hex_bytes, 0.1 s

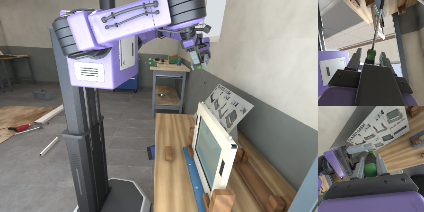R 194 58 813, 48 82 30, -27 46 -85, 30. L 212 89 825, -23 52 -82, 83 -33 -44, 55. Base. Camera 496, 2 37 93, 100 -5 0

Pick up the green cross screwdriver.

8078097FD8027F97F5FFF80280A78780080080069F800800800
